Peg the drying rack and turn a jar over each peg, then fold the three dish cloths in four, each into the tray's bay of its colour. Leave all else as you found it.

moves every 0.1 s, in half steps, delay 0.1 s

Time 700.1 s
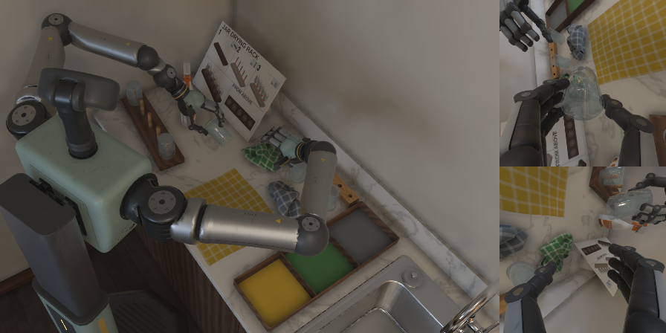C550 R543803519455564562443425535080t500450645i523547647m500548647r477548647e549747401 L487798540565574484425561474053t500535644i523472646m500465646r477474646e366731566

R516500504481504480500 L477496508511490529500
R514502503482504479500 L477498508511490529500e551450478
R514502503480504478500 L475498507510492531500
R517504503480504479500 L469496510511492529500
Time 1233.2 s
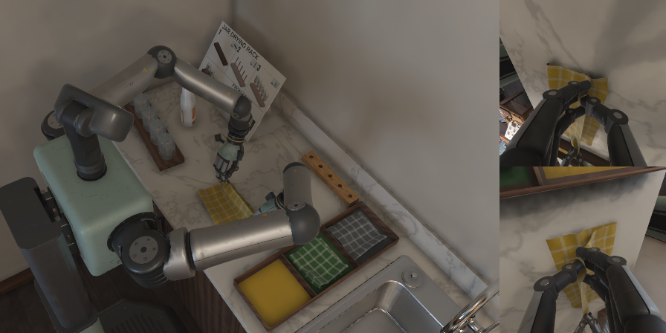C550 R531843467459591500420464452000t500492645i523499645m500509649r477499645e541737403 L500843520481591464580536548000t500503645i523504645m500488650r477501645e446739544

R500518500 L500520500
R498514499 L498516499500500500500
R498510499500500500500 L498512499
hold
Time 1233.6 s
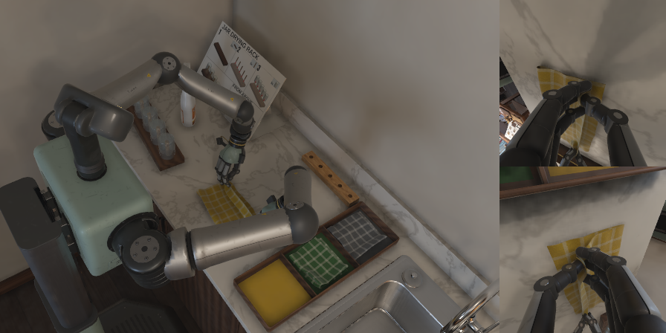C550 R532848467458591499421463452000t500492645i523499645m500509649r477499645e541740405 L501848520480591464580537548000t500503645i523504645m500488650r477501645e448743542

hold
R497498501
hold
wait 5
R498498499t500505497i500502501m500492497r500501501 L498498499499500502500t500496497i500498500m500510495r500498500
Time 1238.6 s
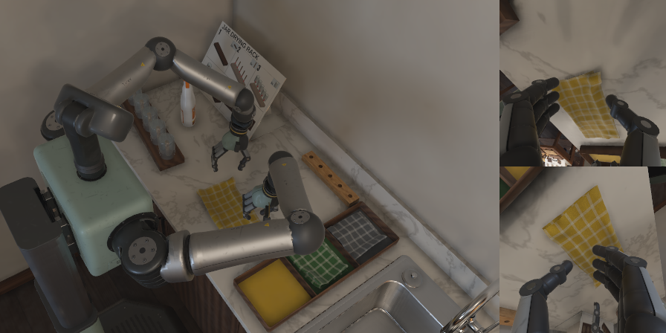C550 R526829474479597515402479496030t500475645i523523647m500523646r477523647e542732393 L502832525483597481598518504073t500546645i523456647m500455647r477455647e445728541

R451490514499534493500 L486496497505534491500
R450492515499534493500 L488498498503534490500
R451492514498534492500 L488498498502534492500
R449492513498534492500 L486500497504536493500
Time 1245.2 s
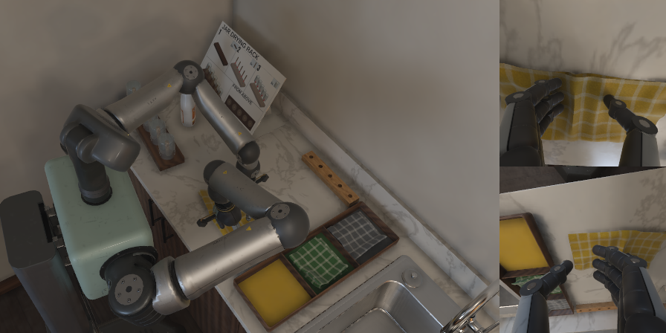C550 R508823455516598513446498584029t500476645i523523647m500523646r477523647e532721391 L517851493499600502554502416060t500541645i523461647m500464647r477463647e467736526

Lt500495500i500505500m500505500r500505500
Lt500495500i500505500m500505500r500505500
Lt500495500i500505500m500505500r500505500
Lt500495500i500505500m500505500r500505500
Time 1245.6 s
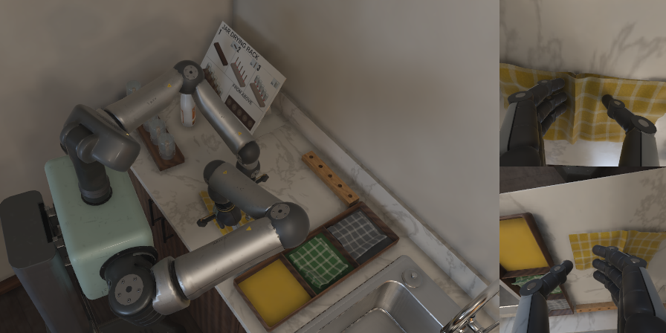C550 R508823455516598513446498584029t500476645i523523647m500523646r477523647e532721391 L517851493499600502554502416053t500539645i523465646m500468647r477468647e467736526

Lm500505500r500506500
Lt500495501i500505501m500506500r500506500
Lm500506500r500506500
Lt500495500i500505500m500506500r500506500
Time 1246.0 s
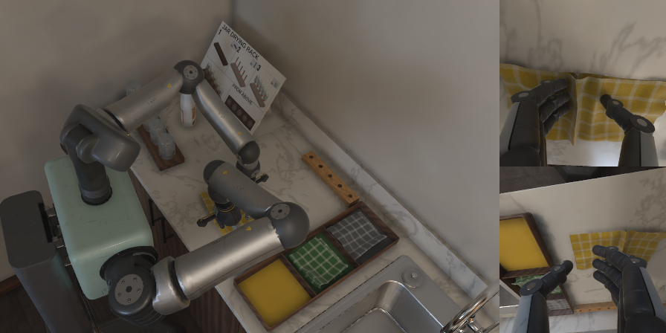C550 R508823455516598513446498584029t500476645i523523647m500523646r477523647e532721391 L517851493499600502554502416046t500536645i523469647m500473647r477473647e467736526

Lt500495500i500505500m500506500r500506500
Lt500494500i500506500m500506500r500506500
Li500505500m500506500r500506500
Lt500495500i500505500m500506500r500506500
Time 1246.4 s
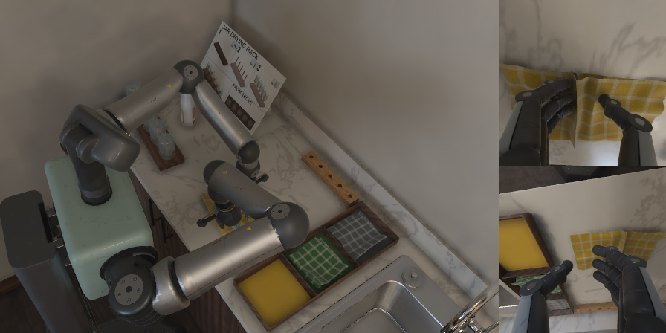C550 R508823455516598513446498584029t500476645i523523647m500523646r477523647e532721391 L517851493499600502554502416037t500533645i523474647m500479647r477479647e467736526

Lt500495500i500505500m500506500r500506500
Lt500494500i500505500m500506500r500506500
Li500504501m500506500r500506500
Lt500494500i500504501m500506500r500506500
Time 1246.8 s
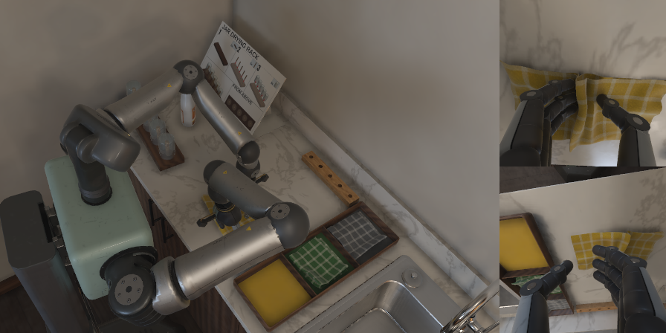C550 R508823455516598513446498584029t500476645i523523647m500523646r477523647e532721391 L517851492499600501554502416027t500530645i523479646m500485647r477485647e467736526

Lt500494500i500505500m500506500r500506500
L497508498t500494500i500505500m500506500r500506500
Lt500494500i500505500m500506500r500506500
Li500505500m500506499r500506499
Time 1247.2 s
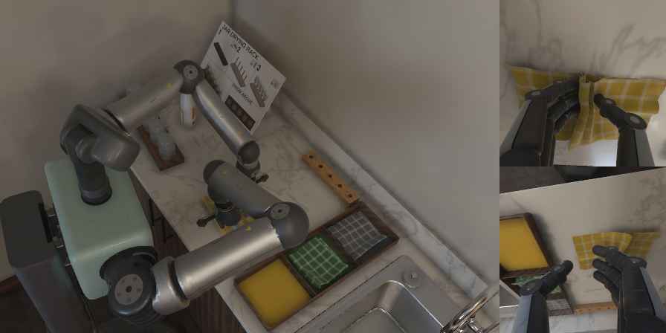C550 R508823455516598513446498584029t500476645i523523647m500523646r477523647e532721391 L517851493499600502554502416017t500525645i523485646m500491647r477492647e467736526

Lt500494499i500505500m500507499r500506499
Lt500500499i500505500m500501499r500506499
Lt500501500i500504501
Li500504500r500503500
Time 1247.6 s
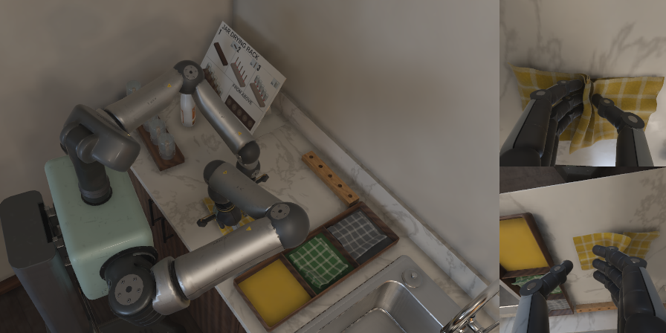C550 R508823455516598513446498584029t500476645i523523647m500523646r477523647e532721391 L517851493499600502554502416010t500523645i523491646m500495646r477497647e467736526

Li500504500
Li500504500
Li500504500
Li500504500
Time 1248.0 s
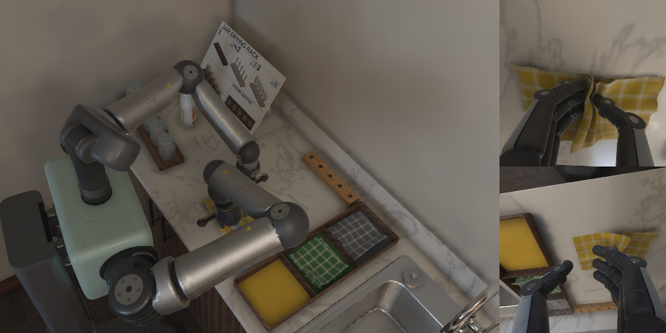C550 R508823455516598513446498584029t500476645i523523647m500523646r477523647e532721391 L517851493499600502554502416012t500524645i523495646m500494646r477499647e467736526

Li500504500
Li500499501
Lt500496499i500499500m500501500r500502499
Lt500493498i500501499m500503499r500504498
Lt500492498i500502499
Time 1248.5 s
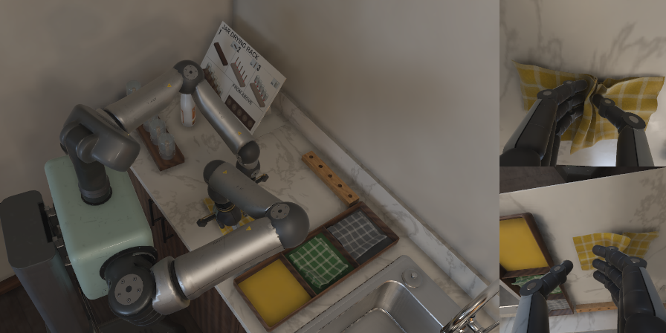C550 R508823455516598513446498584029t500476645i523523647m500523646r477523647e532721391 L517851493499600502554502416011t500523645i523497646m500495646r477499646e467736526

hold
Lr500503499
Lm500502499
Lt500496499
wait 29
R496500503 L497504498499500502500
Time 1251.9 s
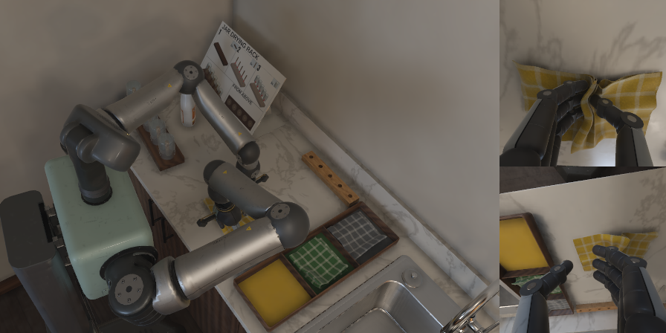C550 R508823455516598513446498584029t500476645i523523647m500523646r477523647e532721391 L517852493499600502554502416006t500519644i523498645m500496645r477502645e467736526

R492504509 L498502499497500505500
R487506515 L498498499496500507500
R482508520 L498496499495500509500i500501500
R478510527499500502500 L500494500493500512500
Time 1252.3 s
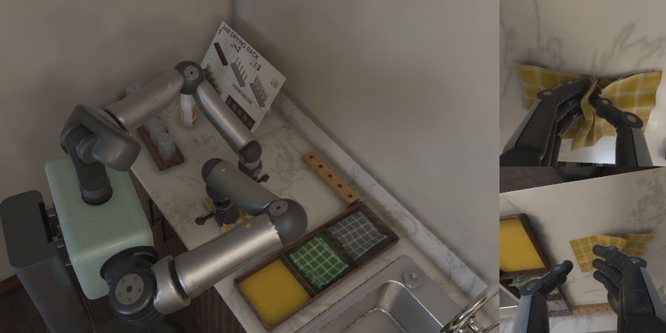C550 R506824458516598513446498584029t500476645i523523647m500523646r477523647e531722393 L517851493496600500554502416005t500518643i523499645m500496645r477502645e467737525

R475512532 L500490500492500514500m500503500
R475514532 L500490500492500514500i500502500
R475514532500500500500 L501490498492500514500t500497499
R476514535499500502500 L503492499492500514500t500496499m500503499
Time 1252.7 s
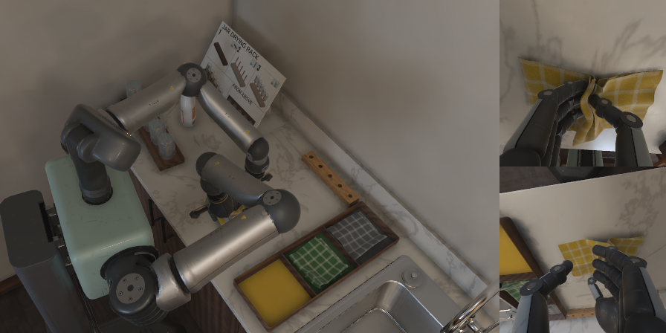C550 R501827465515598512446498584029t500476645i523523647m500523646r477523647e528725402 L517850493486599494554502416004t500518643i523499645m500496646r477503645e469737524

R479516534 L503492499490500513500
R482516529e481510533 L500494500491500511500
R484514525500500500500 L500494500494500510500
R486510522 L501494498495500509500e514520487
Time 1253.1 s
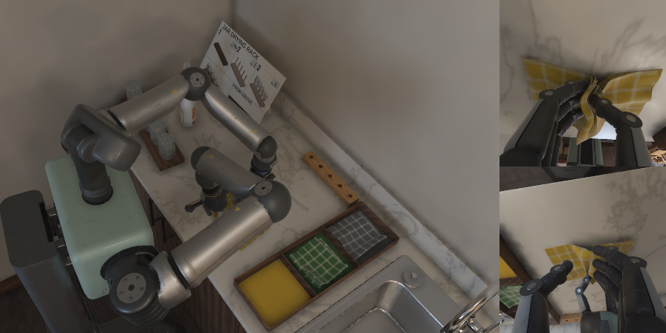C550 R496831472514598511446498584029t500476645i523523647m500523646r477523647e524727410 L517849493477596487553501415004t500518644i523500645m500496646r477503645e472738521

R488510516 L499494497496500507500m500504499e510518490
R493506512499500502500 L498498499497500505500e508510491
R494504506 L499498497498500503500e510506487
R496500503 Lt500496499i500502500e508504491
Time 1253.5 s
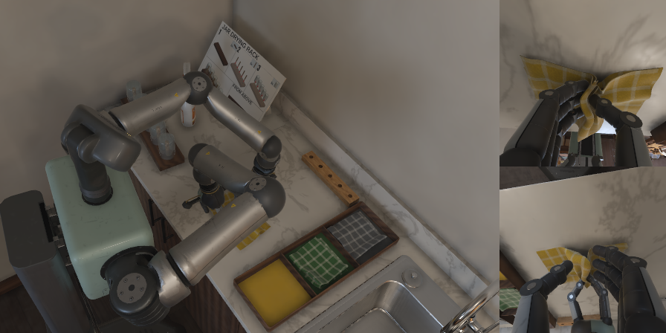C550 R494833476514599510446499584029t500476645i523523647m500523646r477523647e521730414 L518848493472595484553501415004t500518644i523500645m500497647r477503645e474741519

hold
hold
Lt500495499m500504498
Li500501499
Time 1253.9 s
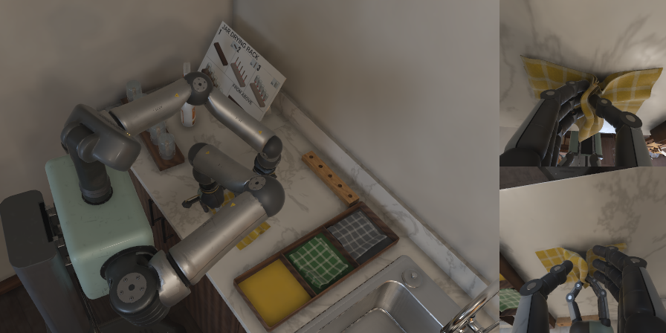C550 R494833476513599510446499584029t500476645i523523647m500523646r477523647e521730415 L517848493472595484553502415004t500518644i523501646m500497647r477503645e474741519

hold
R500498496 L500498496
R501498494
L500498496
hold
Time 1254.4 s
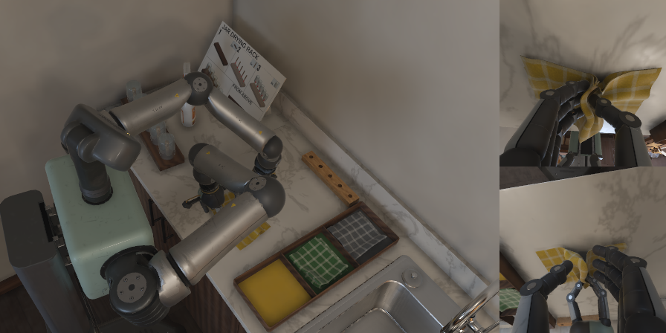C550 R494833476513599510446499584029t500476645i523523647m500523646r477523647e521730415 L518848493472595484553502415003t500517644i523501645m500496647r477503645e474741518

L497498496
hold
R501500498t500496500i500503500m500504500r500503500
R506500497502500501500t500493500i500506500m500507500r500507500
R511500497t500490500i500510500m500510500r500510500
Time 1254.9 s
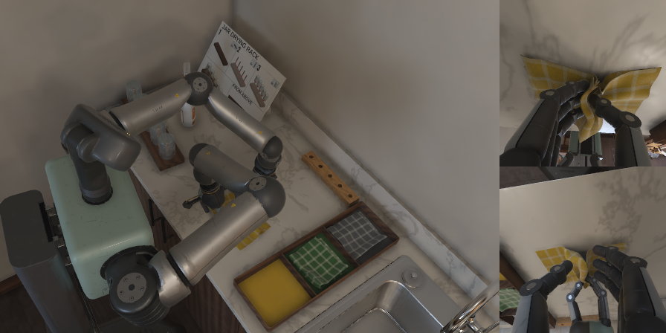C550 R495833476513599511446498584032t500474645i523525647m500524646r477524647e521730414 L518848493472595484553502415003t500517644i523501645m500496647r477503645e474741518

R518500496503500504500t500489500i500511500m500511500r500511500
R520504497503498504500
R520506497503498504500t500494500
R516508500
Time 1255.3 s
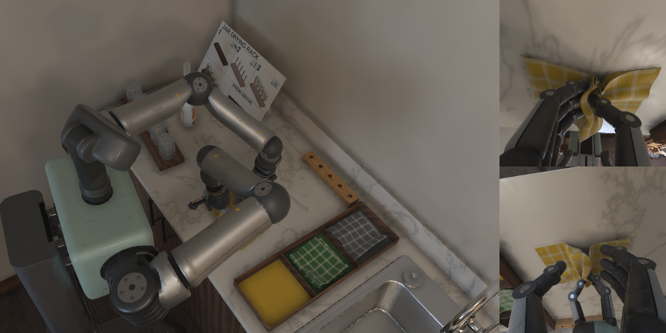C550 R499834476511599512445496584053t500464645i523535647m500535646r477535647e524731411 L518848493472595484553502415003t500517644i523501645m500496647r477503645e474741518

R515512502501500503500
R512516502501500503500
R508518502501500503500
R505520503
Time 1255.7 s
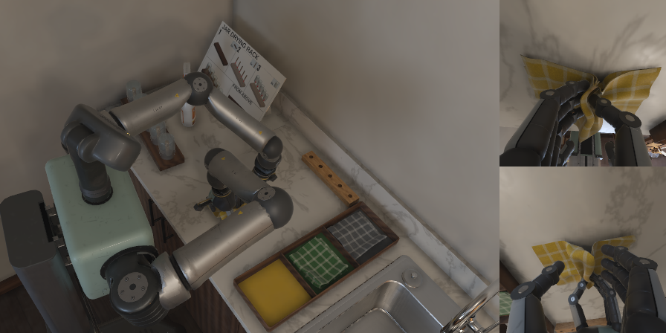C550 R502838477509599512445494583056t500462645i523536647m500536646r477536647e526733410 L518848493472595484553502415003t500517644i523501645m500496647r477503645e474741518

R503518502502500501500
R502518501
R503520499
R503518499
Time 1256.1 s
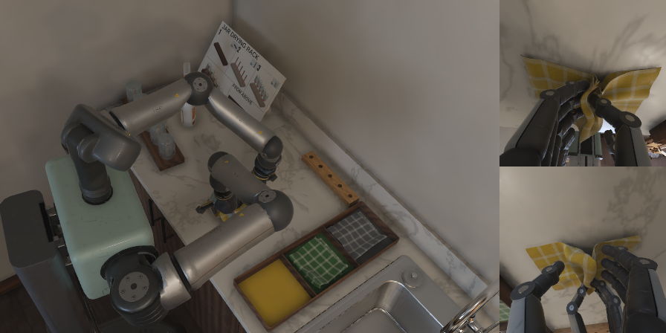C550 R503843478508599513445493583056t500462645i523536647m500536646r477536647e526737410 L518848493472595484553502415003t500517644i523501645m500496647r477503645e474741518

R500514500
R500512500
R501510498
R499504497
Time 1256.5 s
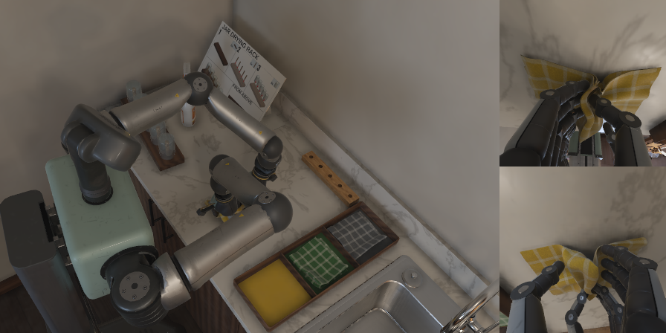C550 R504846478508599513445494583056t500462645i523536647m500536646r477536647e526739411 L518848493472595484553502415003t500517644i523501645m500496647r477503645e474741518

hold
hold
R498498499t500504500i500496500m500497500r500497500
Rt500505500i500495500m500495500r500495500
R497498501t500505500i500495500
